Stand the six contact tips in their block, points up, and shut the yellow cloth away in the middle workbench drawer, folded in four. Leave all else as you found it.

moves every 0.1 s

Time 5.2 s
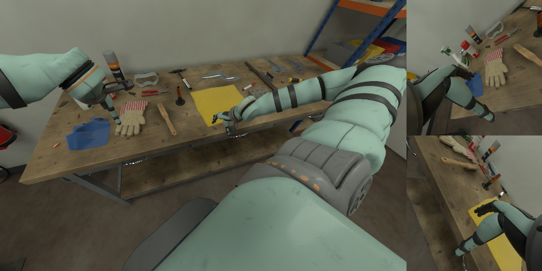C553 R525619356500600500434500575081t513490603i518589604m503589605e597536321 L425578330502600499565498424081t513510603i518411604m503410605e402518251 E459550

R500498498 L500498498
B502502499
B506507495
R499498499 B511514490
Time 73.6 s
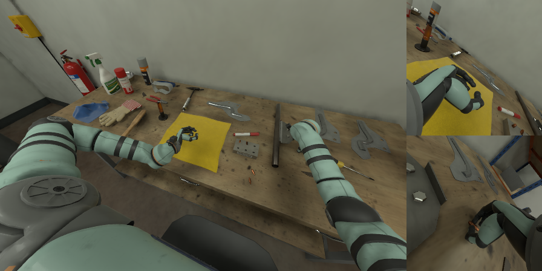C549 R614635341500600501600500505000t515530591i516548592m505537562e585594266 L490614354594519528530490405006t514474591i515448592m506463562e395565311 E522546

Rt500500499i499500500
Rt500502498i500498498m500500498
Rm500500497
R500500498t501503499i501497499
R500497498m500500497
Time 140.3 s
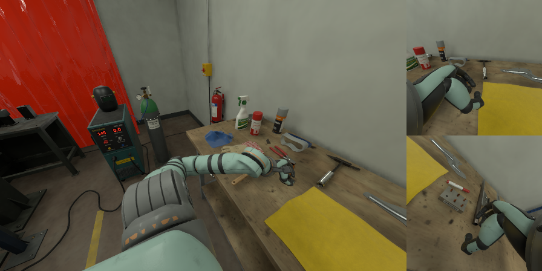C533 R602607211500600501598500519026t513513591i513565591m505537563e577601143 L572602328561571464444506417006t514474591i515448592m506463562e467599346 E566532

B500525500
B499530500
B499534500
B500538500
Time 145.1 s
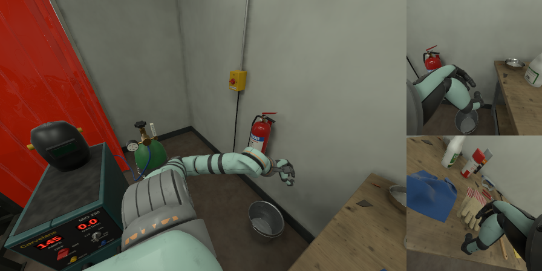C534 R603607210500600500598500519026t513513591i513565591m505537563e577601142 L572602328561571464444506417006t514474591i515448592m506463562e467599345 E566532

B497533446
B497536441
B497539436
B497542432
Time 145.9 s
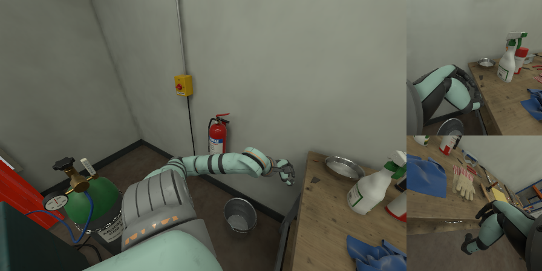C534 R603607211500600500598500519026t513513591i513565591m505537563e578601142 L572602328561571464444506417006t514474591i515448592m506463562e468599345 E566532

B497549420
B497550419
B496550419
B496549420
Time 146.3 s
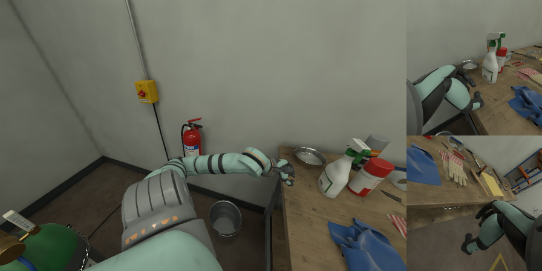C534 R603607210500600500598500519026t513513591i513565591m505537563e578601142 L572602328561571464444505417006t514474591i515448592m506463562e468599345 E566532

B497548421
B497547424
B497546427
B497543430
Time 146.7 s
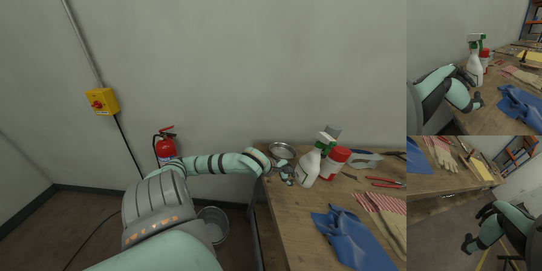C534 R603607210500600500598500519026t513513591i513565591m505537563e578601142 L572602328561571464444505417006t514474591i515448592m506463562e468599345 E566532

B497540434
B497537439
B497535443
B497531449
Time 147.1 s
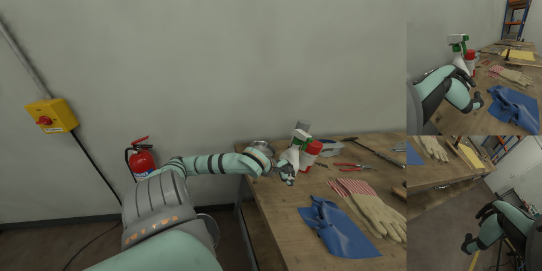C534 R603607210500600500598500519026t513513591i513565591m505537563e578601141 L572602328561571464444505417006t514474591i515448592m506463562e468599345 E566532

B498527456
B498524462
B498520469
B498515475
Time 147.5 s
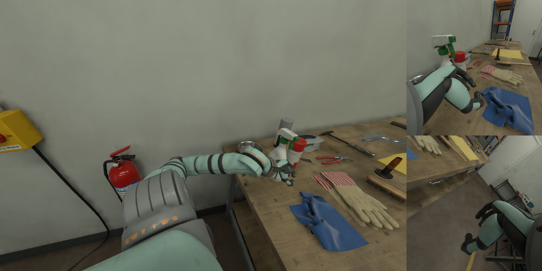C534 R603607210500600500598500519026t513513591i513565591m505537563e578601141 L572602328561571464444505417006t514474591i515448592m506463562e468599344 E566532

B499510482
B499506490
hold
hold
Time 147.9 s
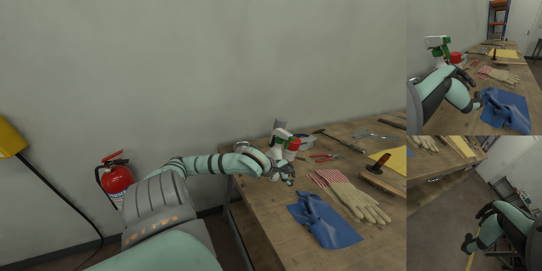C534 R603607210500600500598500519026t513513591i513565591m505537563e578601141 L572602328561571464444505417006t514474591i515448592m506463562e468599344 E566532

hold
hold
hold
L490501505500497502500t500503500i499497500
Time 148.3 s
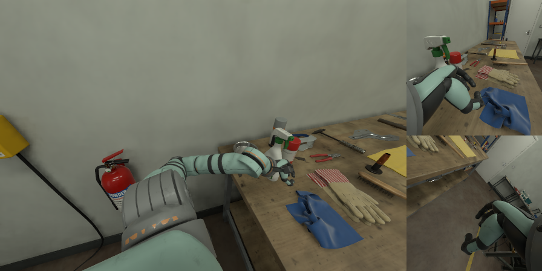C534 R603607210500600500598500519026t513513591i513565591m505537563e577601142 L572602328561571464444505417006t514474591i515448592m506463562e467599345 E566532

L481503510500494505500
L474505514500491508500
L470507518501489510500
L467507520501489511500
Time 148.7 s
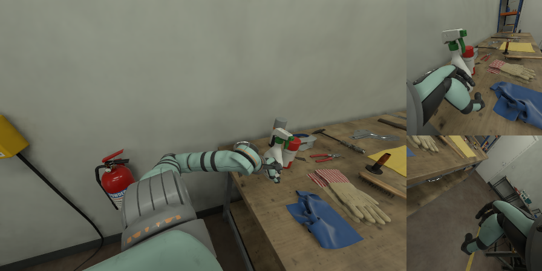C534 R603607210500600500598500519026t513513591i513565591m505537563e577601141 L561605335557577472455500411010t514476591i514445592m506463562e460595346 E566532

L466507520500488511500
L467507522500488511500
L469507524501488511500
L470508524501488511500
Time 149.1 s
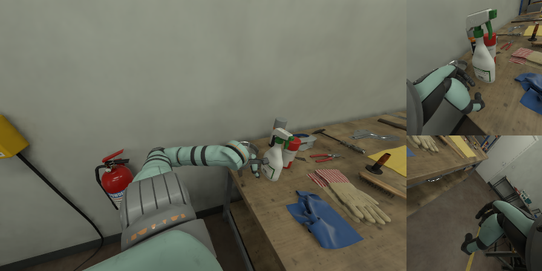C534 R603607210500600500598500519026t513513591i513565591m505537563e578601141 L546609345548586481472495404010t514476591i514445592m506463562e450587347 E566532

L471508523501488511500
L476507526501488512500
L482507530500488512500
L486506532500487511500
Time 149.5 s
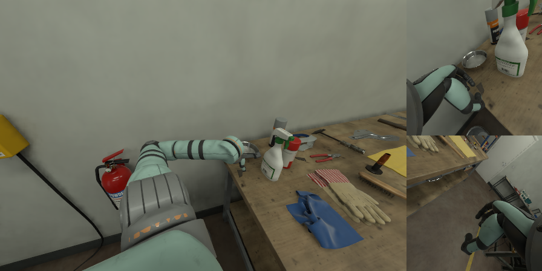C534 R603607210500600500598500519026t513513591i513565591m505537563e578601142 L535613357535593489491492401010t514476591i514445592m506463562e447580348 E566532

L487505532501488511500
L488505533501488511500
L488505533501488511500
L487505532501488511500
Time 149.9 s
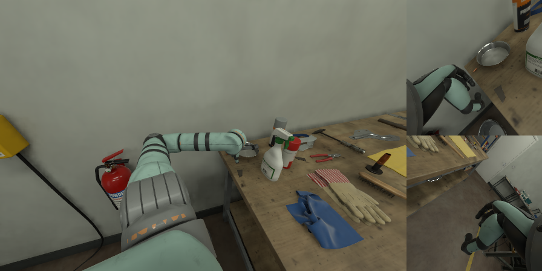C534 R603607210500600500598500519026t513513591i513565591m505537563e578601141 L529616372521598495511492401010t514476591i514445592m506463562e450574352 E566532

L487505533501488511500e513497505
L488508534501489510500e515503504
L490511535501490510500e516507504
L495513536501492507500
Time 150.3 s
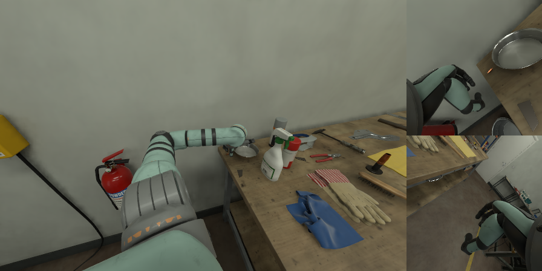C534 R603606210500600500598500519026t513513591i513565591m505537563e578601141 L523620387505600497529496404010t514477591i514445592m506463562e457574354 E566532

L500514536501495504500
L503516536
L505516533
L505512525
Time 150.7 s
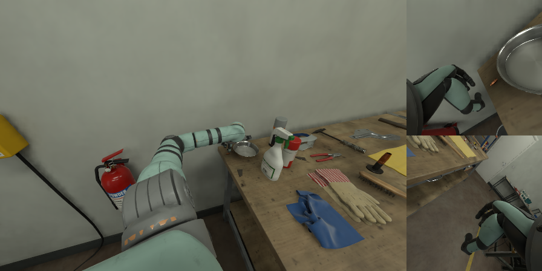C534 R602606210500600500598500519026t513513591i513565591m505537563e578600141 L524627403501600497534497406010t514477591i514445592m506463562e464580354 E566532

L503507516
L501503507
L500500501
hold
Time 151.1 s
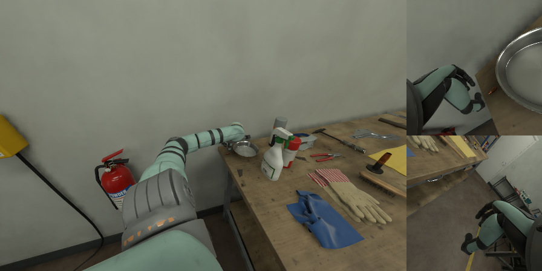C534 R602606210500600500598500519026t513513591i513565591m505537563e578600141 L525629408501600498533498406010t514477591i514445592m506463562e467581353 E566532

hold
L500498499
hold
L500500499
L501502499
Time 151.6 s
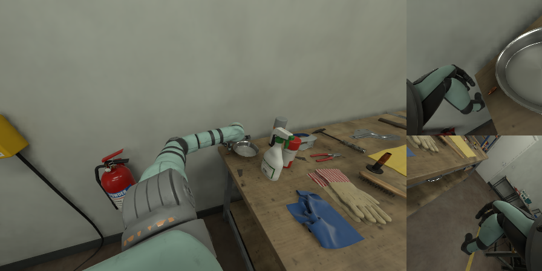C534 R602606210500600500598500519026t513513591i513565591m505537563e578600141 L525630408502600498533498406010t514477591i514445592m506463562e467582353 E566532

L502505501
L503509502
L503511502
L503510502
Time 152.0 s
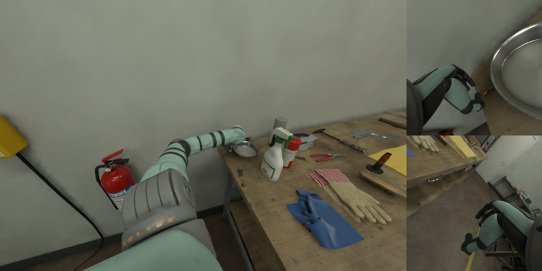C534 R602606210500600500598500519026t513513591i513565591m505537563e578600141 L526634410501600498533498406010t514477591i514445592m506463562e470584353 E566532

L503510501501501500500
L502510502
L501511501
L501512499
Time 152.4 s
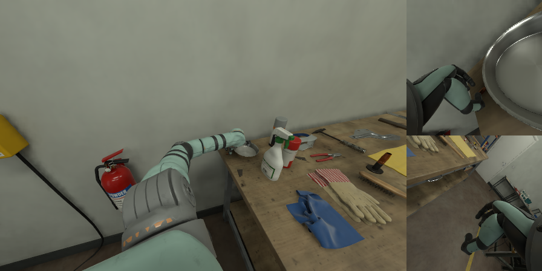C534 R602606210500600500598500519026t513513591i513565591m505537563e578600141 L527640411501600499533498405010t514477591i514445592m506463562e472586352 E566532

L500510499500500500500
L500508499
L500504499
L499501498
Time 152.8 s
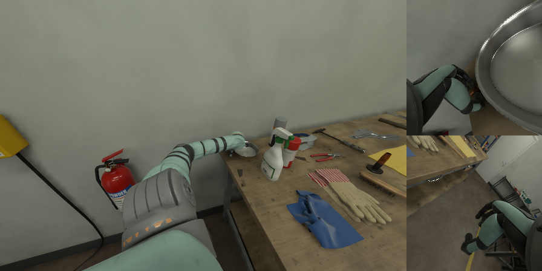C534 R602606210500600500598500519026t513513591i513565591m505537563e578600141 L528644411501600499533498405010t514476591i514445591m506463562e473588352 E566532

hold
L499501499
Lt500501500
Lt500495500i500504501
L500501500
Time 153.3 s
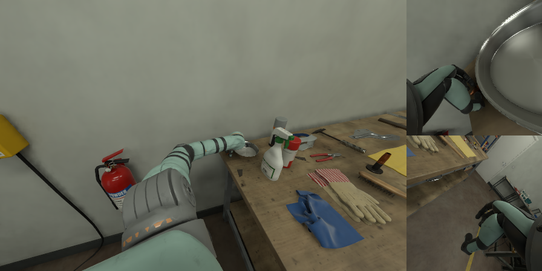C534 R602606210500600500598500519026t513513591i513565591m505537563e578600141 L528644411501600499533499405007t514474590i515446591m506463562e473588352 E566532

Lt500496500i500504500
Lt500498500i500504500
Li500504501
Li500504501
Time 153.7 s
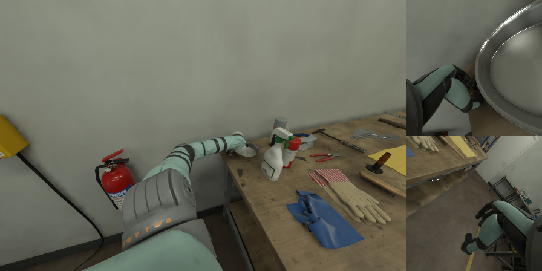C534 R603606210500600500598500519026t513513591i513565591m505537563e578600141 L528644411501600499533498405002t514471590i515451591m506463562e474588352 E566532

Lt500498500i500504501
Lt500497500i500504500
Lt501500500i500501500
Lt501498499i501502499m500500498
Lt501497498m500500497
L499500499i501503499
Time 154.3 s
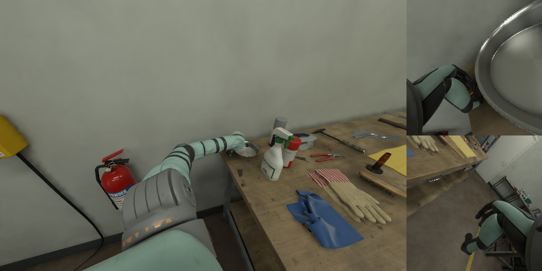C534 R603606210500600500598500519026t513513591i513565591m505537563e578600141 L528644411501600499533498405000t515470590i516453591m506463560e474588352 E566532

L499497499i500503499m500500497
L499494499t500497499
L499492500
L499490499t500497499i500503499m500500497
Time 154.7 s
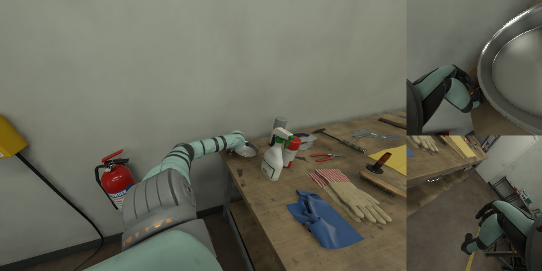C534 R602606210500600500598500519026t513513591i513565591m505537563e578600141 L528642411501600499533498405000t515470590i516454591m506463558e473588351 E566532

L499489498
L497486496500501498500
L495481492500502495500i501504498m500500498
L494475485499504491500
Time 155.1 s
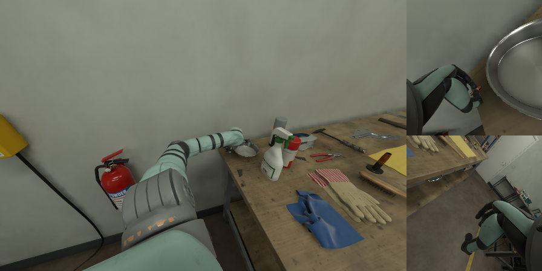C534 R602606210500600500598500519026t513513591i513565591m505537563e578600141 L526635409507600499530497405000t515470590i516454591m506463555e468585352 E566532

L494468478499507488500
L496469473499508485500
L501477470498508484500
L504482469498509485500
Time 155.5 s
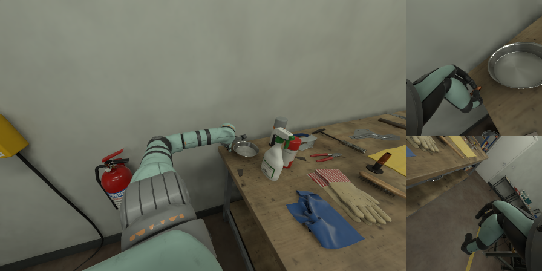C534 R603606210500600500598500519026t513513591i513565591m505537563e578600141 L527625397528596495517490402000t515470590i516454591m506463554e452578351 E566532

L505485470498509484500
L506487471498508484500
L506488471498508484500
L506490469498509484500
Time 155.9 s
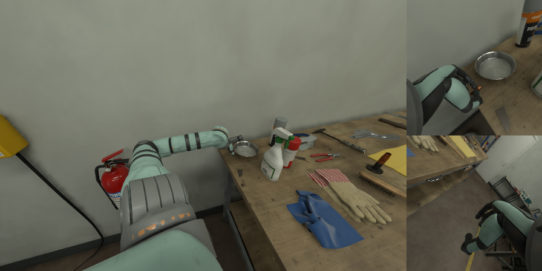C534 R603606210500600500598500519026t513513591i513565591m505537563e578600141 L531620384549586488501486401000t515470590i516454591m506463554e441579346 E566532

L508492467499509484500
L510495465499508484500e485519482
L512497464498508484500
L512498464498509484500
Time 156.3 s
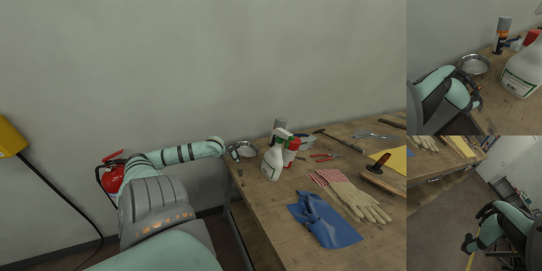C534 R603606210500600500598500519026t513513591i513565591m505537563e578601141 L537618369566572479485486402000t515470590i516455591m506463554e434587338 E566532

L512498465499509483500
L513499464499508483500
L515500462498508484500
L517501461498508485500
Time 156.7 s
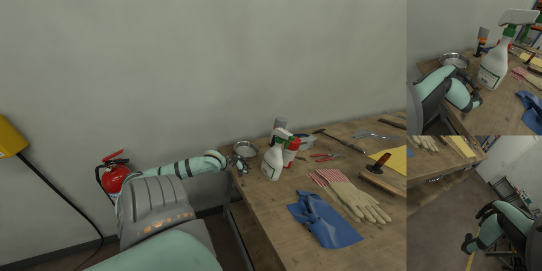C534 R603606210500600500598500519026t513513591i513565591m505537563e578601141 L545618352579553469469489405000t515470590i516455591m506463554e432600328 E566532

L519503459499508486500
L521504458499507487500
L522503459499506488500
L522502460499506489500
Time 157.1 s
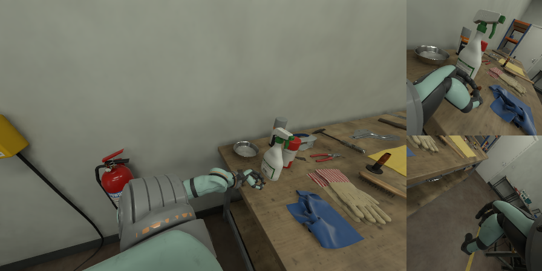C534 R603606210500600500598500519026t513513591i513565591m505537563e578601142 L555620334584537460459495409000t515470590i516455591m506463554e437613316 E566532

L522503460499507489500
L518503465499506490500
L512503475499504493500
L506502485500502496500
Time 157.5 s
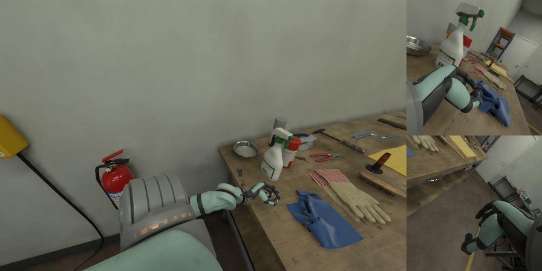C534 R603606210500600500598500519026t513513591i513565591m505537563e578601142 L563621321585526454452500412000t515470590i516455591m506463554e443621307 E566532

L501500494
hold
L499498500
hold
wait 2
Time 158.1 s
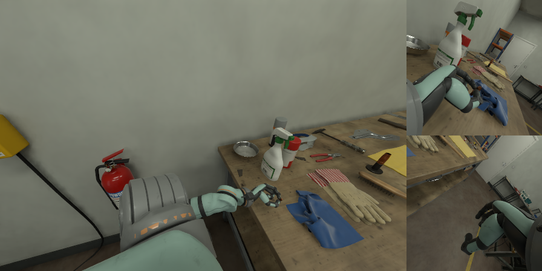C534 R603606210500600500598500519026t513513591i513565591m505537563e578601142 L563621320585525453452501412000t515470590i516455591m506463554e443621305 E566532

hold
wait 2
L499500500t501497500i500502499
L499501499t501498500m500500501
Li500501500m500500502
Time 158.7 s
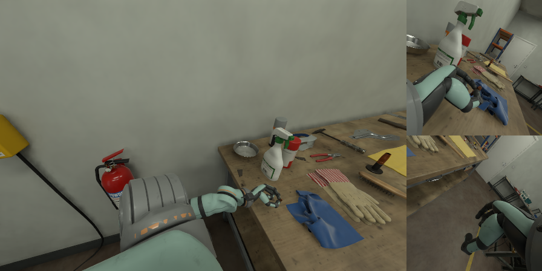C534 R603606210500600500598500519026t513513591i513565591m505537563e578601142 L563622320585525453452501412000t515470591i516455591m506463554e443621305 E566532

Lm500500503
Lt500499500m500500503
Lm500500503
Li500500499
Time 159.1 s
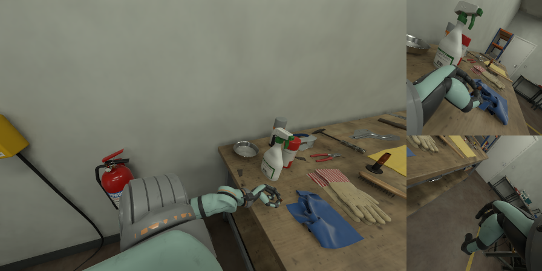C534 R603606210500600500598500519026t513513591i513565591m505537563e578601142 L563622320585525453452501412000t515470591i516455591m506463558e443621305 E566532

Lm500500502 B500498504
Lt500499499 B501494510
Li500501500 B502489518
B502485525
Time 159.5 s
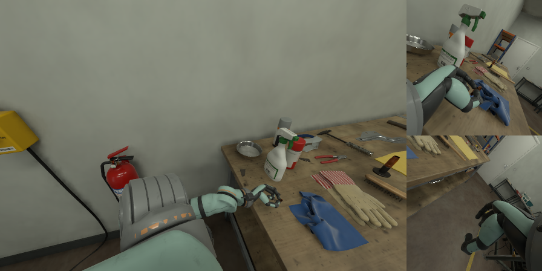C534 R603606210500600500598500519026t513513591i513565591m505537563e577601141 L563622319585525453452501412000t515470591i516454591m506463559e444621305 E566532

B503481532
Lm500500501 B504476539
B505472545
L500499499 B506469552
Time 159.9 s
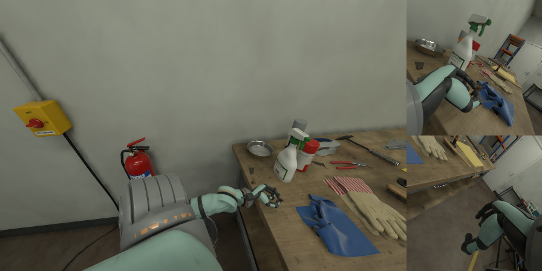C534 R603606210500600500598500519026t513513591i513565591m505537563e576601141 L563622320585525453452501412000t515470591i516454591m506463560e444621307 E566532

B507466557
B507463562
B508460567
B509457571
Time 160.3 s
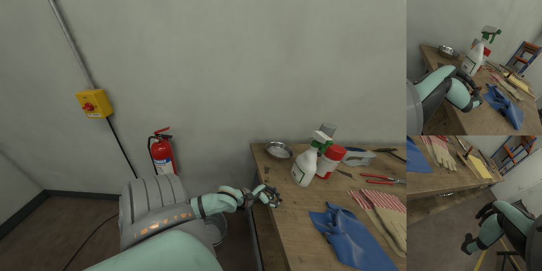C534 R603606210500600500598500519026t513513591i513565591m505537563e575601141 L563622320585525453452501412000t515470591i516454591m506463560e445621308 E566532

B509456574
B509454577
B510453579
B510452580
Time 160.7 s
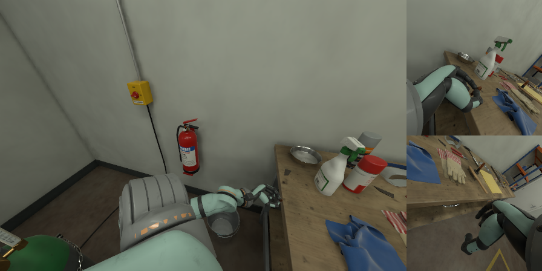C534 R603606210500600500598500519026t513513591i513565591m505537563e574601142 L563622320585525453452501412000t515470591i516455591m506463560e445621309 E566532

B510452581
B511452581
B511452580
B510453579
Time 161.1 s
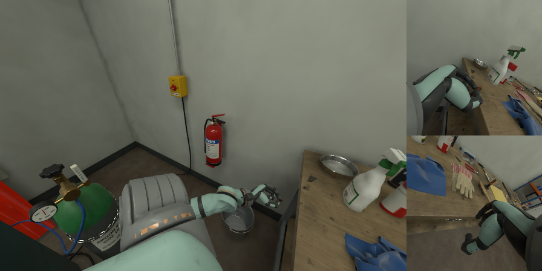C534 R603606210500600500598500519026t513513591i513565591m505537563e574601142 L563622320585525453452501412000t515470591i516455591m506463560e444621309 E566532

B509454577
B509456574
B509458571
B508460567
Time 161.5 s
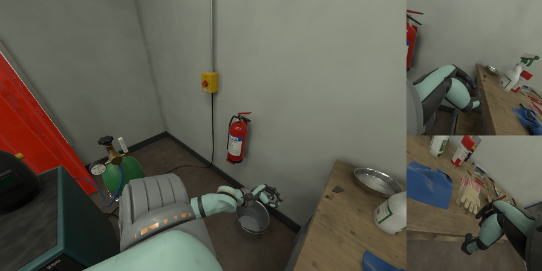C534 R603606211500600500598500519026t513513591i513565591m505537563e575601142 L563622320585525453452501412000t515470591i516455591m506463560e444621309 E566532

B507463562
B507466557
B506469551
B505472545
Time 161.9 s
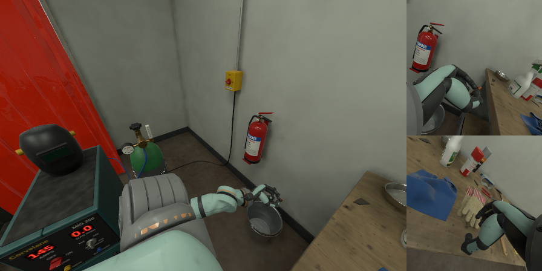C534 R603606211500600500598500519026t513513591i513565591m505537563e575601142 L563622320585525453452501412000t515470591i516455591m506463560e443621308 E566532

B504476540
B503480533
B502485525
B502489518
